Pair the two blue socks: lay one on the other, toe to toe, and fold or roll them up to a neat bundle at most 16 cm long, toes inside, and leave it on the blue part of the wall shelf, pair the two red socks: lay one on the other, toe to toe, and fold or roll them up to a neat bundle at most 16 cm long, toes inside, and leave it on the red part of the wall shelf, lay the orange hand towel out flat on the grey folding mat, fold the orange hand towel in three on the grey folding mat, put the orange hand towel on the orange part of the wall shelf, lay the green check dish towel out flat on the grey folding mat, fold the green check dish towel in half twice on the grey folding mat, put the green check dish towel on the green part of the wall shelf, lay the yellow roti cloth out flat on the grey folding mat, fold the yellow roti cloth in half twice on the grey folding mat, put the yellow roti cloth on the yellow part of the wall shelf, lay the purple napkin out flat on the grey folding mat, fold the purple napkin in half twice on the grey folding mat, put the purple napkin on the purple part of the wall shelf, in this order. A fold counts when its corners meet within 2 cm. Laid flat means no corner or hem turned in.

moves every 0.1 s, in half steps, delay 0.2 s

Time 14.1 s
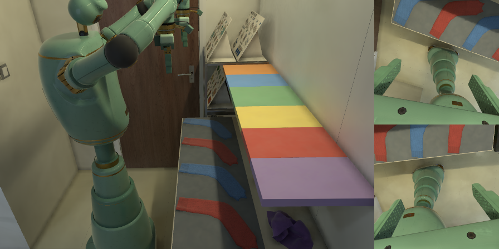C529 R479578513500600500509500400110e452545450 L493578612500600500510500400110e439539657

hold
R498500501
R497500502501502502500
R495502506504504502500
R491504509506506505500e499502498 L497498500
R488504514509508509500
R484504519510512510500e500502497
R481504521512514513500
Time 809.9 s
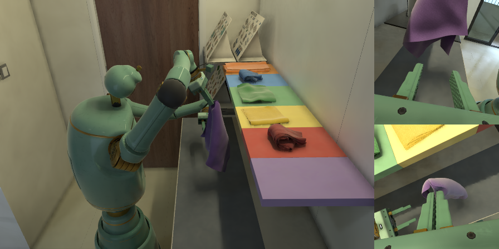C529 R522621521552585492478504403002e485580454 L523678556501527404400499499044e453682619

hold
hold
hold
hold
hold
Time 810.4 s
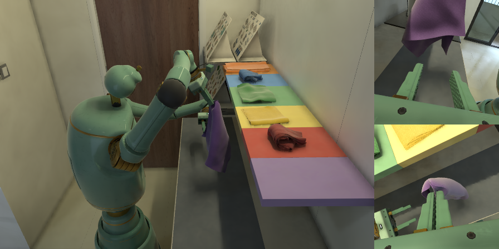C529 R522621521552585492478504403002e485580454 L523678556501527404400499499044e453682619

hold
hold
hold
hold
hold
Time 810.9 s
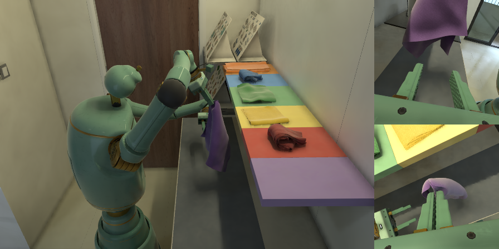C529 R522621521552585492478504403002e485580454 L523678556501527404400499499044e453682619

hold
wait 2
L500500500502500499516
hold
L499498498500500500500
hold
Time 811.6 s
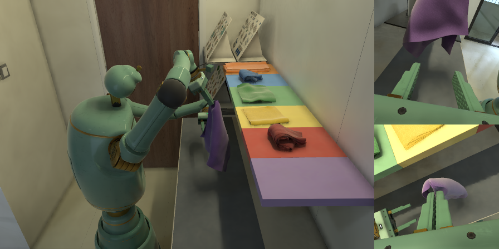C529 R522621521552585492478504403002e485580454 L523678556501528404400500499060e453682619

L499500498500500500515
hold
hold
L498498501
hold
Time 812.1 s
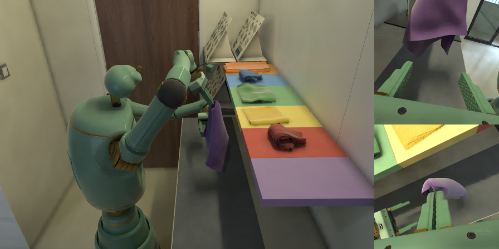C529 R522621521552585492478504403002e485580454 L523678556501528404400500499075e453682619

hold
L490494500500494500500
R500498497 L481490501500486500494
R502498496 L476488500500482500500
R504498495 L476490498500480500500
R505500494 L476490498500480500500
R505500494 L477488499499478498494
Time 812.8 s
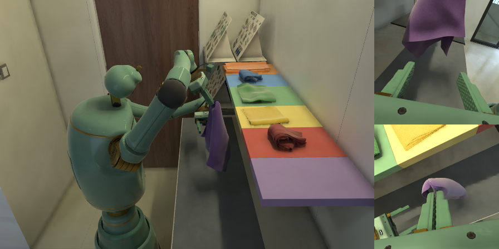C529 R523621521552585492478504403002e486581453 L519676556514528405401499485069e444686624

R505498494 L476486498500478500500
R505498494 L477484495498478501494
R505498494 L480484492500476500500
R506498495 L483486493500474500500
R506498495 L483486493500474500500
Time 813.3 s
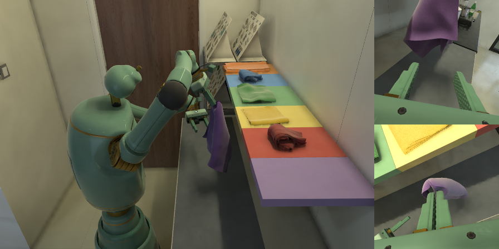C529 R524621519552585492478504403002e486581452 L513673555532528410406499466057e433689630

R504498495 L485486493499476498493
R505498494 L487486489499476498500
R505500494 L488486484500476500500e490508497
R505500494 L489488481500476500500
R505500494 L489488478500476500494
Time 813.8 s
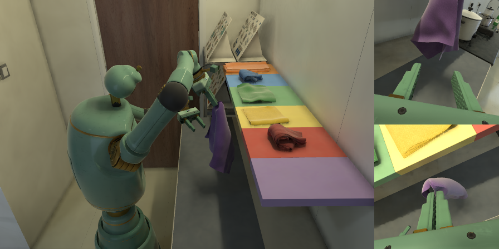C529 R526621518552585492478504403002e487582451 L509669553554528420417500444050e427691632

R505500494 L493488476500476500500
R507500493 L496490474500478500500
R507500493 L496490474500478500500
R504500495 L496490474500480500496
R504498495 L496490474500482500500
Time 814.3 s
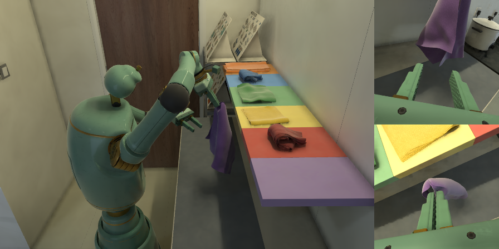C529 R528621516552585492478504403002e488583450 L507666547570528434432500427044e431695625

R504498495 L495492476500484500500
L497494485500490500500
hold
hold
hold
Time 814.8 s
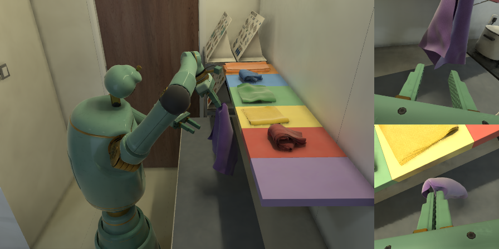C529 R529621515552585492478504403002e488583449 L506664541578527444442499418040e437698618

hold
hold
hold
hold
hold
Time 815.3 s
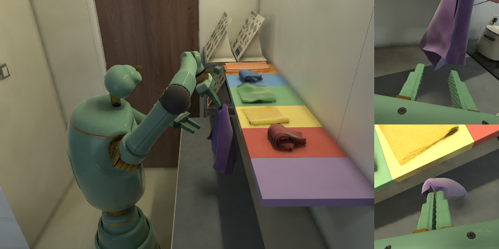C529 R529621515552585492478504403002e488583449 L506664541578527444442499418040e437698618

hold
L500500490502498499500
L502500479503494498500
L506500474505494497500
L507498473505494497500
R500500500500498500500 L507498475505492497500
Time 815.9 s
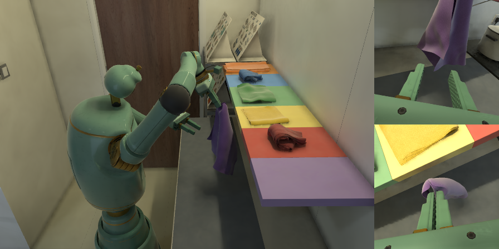C529 R529621515552585491478504403002e488583449 L508665537581528448445503416040e440699613

L508500477505492497500
L512500476505492497500
R497498500 L515500477505490497495
L516500478506490495500
L518500480506492495500
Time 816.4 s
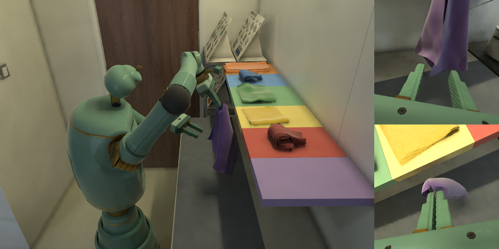C529 R529621515552585492479504402002e488583449 L511665530586527456453509412035e445701603

L516500481505494497500
L517500483503494498500
L519502486
L519504489502498499503
L517506490
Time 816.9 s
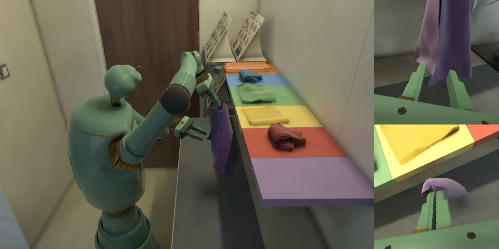C529 R529621515552585492479504402002e488583449 L517665526589526462457513410036e449701596

L517506490500500500496
L519506492
L519506492
hold
L502500499
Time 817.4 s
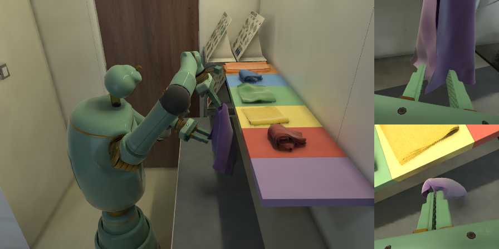C529 R529621515552585492479504402002e488583449 L522667523589527462458513410034e451700594

hold
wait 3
L502498503499500498494
L503498505
L501498504500500500494
L500496503
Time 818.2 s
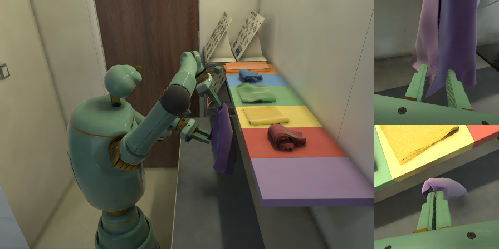C529 R529621515552585492479504402002e488583449 L522667524589526462458513410028e451700595

L501496504500500500495
L500498507
L500498507500500500494
L502496506
L503496505500500500497
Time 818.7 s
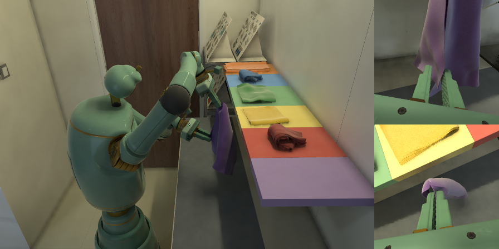C529 R529621515552585492479504402002e488583449 L523667526589526462458513410011e451699596

L503500505
L502500506500500500497
L502498506
hold
hold
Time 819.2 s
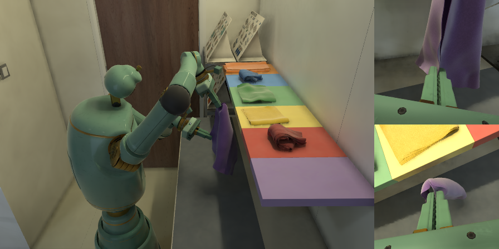C529 R529621515552585492479504402002e488583449 L524666527589526462458513410002e451699597

L497500500500500500497
hold
hold
L500500500500500500504
hold
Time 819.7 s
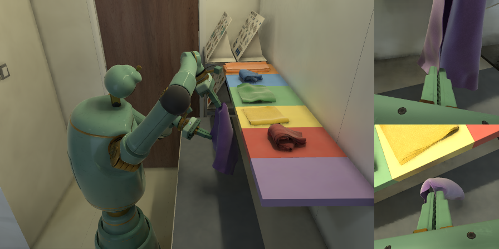C529 R529621515552585492479504402002e488583449 L524666527589526462458513410002e451699597

hold
hold
hold
hold
hold
hold
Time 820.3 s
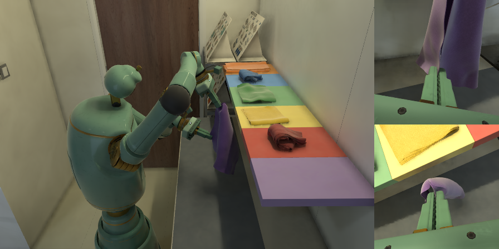C529 R529621515552585492479504402002e488583449 L524666527589526462458513410002e451699597

R497500500497492500500 L493494507505502504500
R494498499493484500500 L487492517509504506500
R492498499491480501500 L484492519510504507500
R490498500491478501500 L482490520511504509500
R492498499491478501500 L485490520513504508500
R492498499491478501500 L488490521513504508500
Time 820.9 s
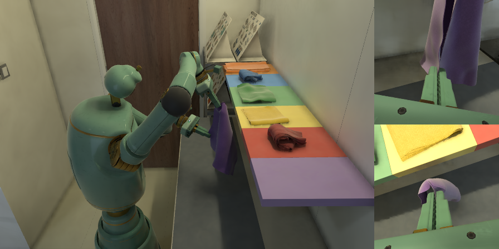C529 R528621515552585494493498400002e489585447 L520665531586534461454517413002e453695601

R492500499490476503500 L486490522514504509500
R492498499490474503500 L485490523514504509500
R492498499490474503500e514516492 L483490524514504509500
R492500499488474501500 L481490526515506511500
R493502500488474501500 L483490527515506511500
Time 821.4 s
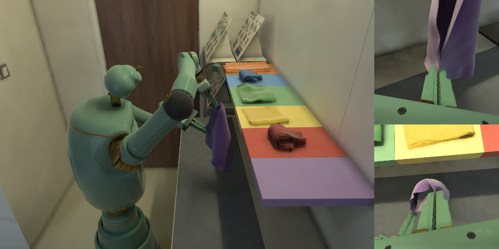C529 R526621515552586498514489402002e492588444 L517662537582544463450524417002e456688606

R493502500488474501500 L483488527515506511500
R492504499488472501500 L483488527515506511500
R490506497488470501500 L484488529517504513500
R492506499488470501500 L484488529518504512500
R490504500488470501500 L482486530518506512500
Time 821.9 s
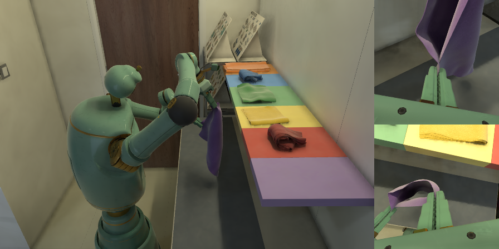C529 R524622514551586502540479411002e495591442 L512659545574557466442530424002e459676614

R489508498487470502500 L482486530517506513500
R489508498487470502500 L482488530517506513500
R489510498487470502500 L482490530518504512500
R489510498486470501500 L483492532519504513500
R490510497486470501500 L482492530519504513500
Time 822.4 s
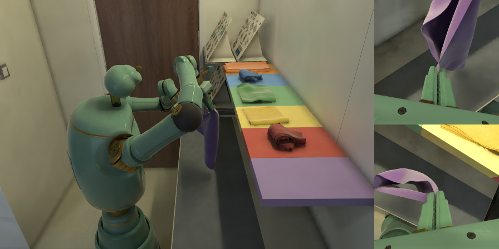C529 R521626515547588508567471431002e498596441 L507655553565570473434536434002e460661623

R490512497486470501500 L482492530519504513500
R493514497484470499500 L482494533519504513500e491456519
R496514498484472499500 L482494533519504513500
R493514497484472499500 L482494533519504513500
R492514496484472499500 L482494533519504513500
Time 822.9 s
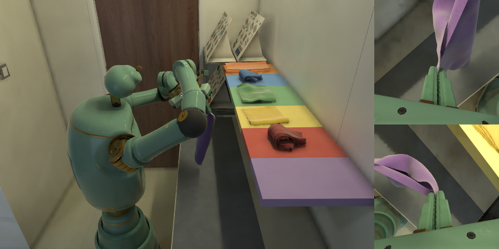C529 R518630516542590512584466457002e502601441 L502652560556581481426538444002e458649628

R492516496484474499500e513518505 L482496533519502513500
R489518498484474499500 L482494530518502512500
R490522500486474498500 L484496526518504512500
R492522499487476499500 L485496523518504512500
R493520497487476499500 L486494522518504512500
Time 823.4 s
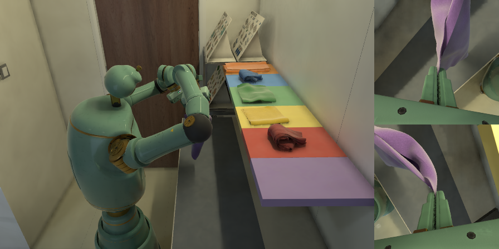C529 R515636517539591512592463484002e506606442 L498650566548587490421538453002e455638631

R492520499487476499500 L486494522517504513500
R493520500487478499500 L486496522515502511500
R492520503487480499500 L486496522517502510500e484456504
R494520502487480499500 L488496521517502510500
R496520501487480499500 L487494519516502508500
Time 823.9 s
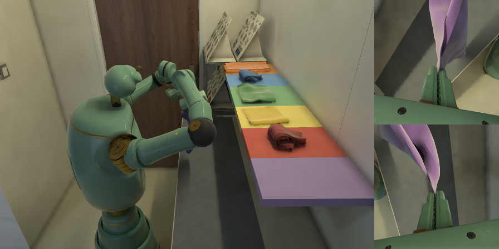C529 R512642519535593513593464510002e509611444 L495648570539592500415536462002e452628632

R494520499487482499500 L488494518514504509500e484464502
R493518500490484500500 L491496519513502508500
R496510498493490500500 L495498513
R501504494494498499500 L499500508506500501500
hold
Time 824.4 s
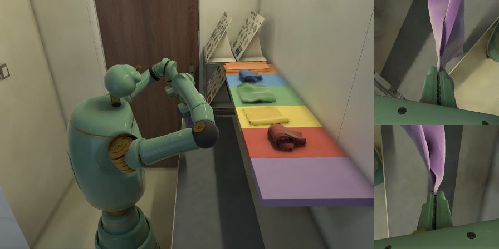C529 R510647521532594512589466530002e511614447 L492647574533594509411534468002e450621632

hold
hold
hold
L499500506
hold
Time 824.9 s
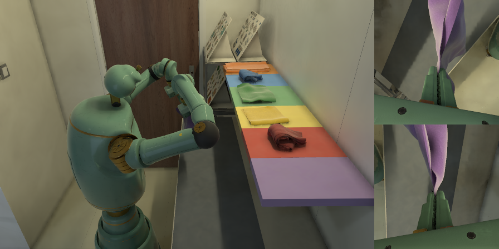C529 R510647521532594512589466531002e511614447 L492647574533594509411534469002e450621631

hold
hold
hold
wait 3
L499502506496502498500e488502511
L500502503487506495500e481514521
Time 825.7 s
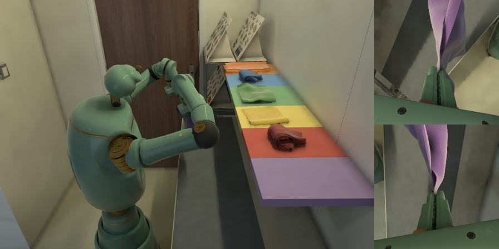C529 R510647521532594512589466531002e511614447 L492647574533594508411534469002e450620631

L500500503481508494500
L501498502478508494500
L501498502477508492500
L501500502476510490500
L500500503474510491500
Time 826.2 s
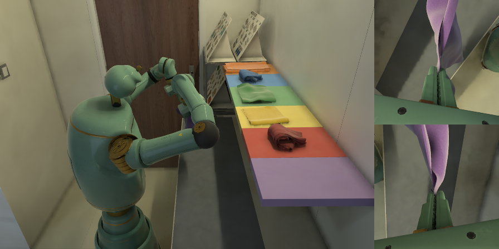C529 R510647521532594512589466531002e511614447 L492646573539591486411533469002e445630638

L499500506474508491500
L499500506476508490500
L500502507477508489500
L499500508479508491500
L499500508483506493500
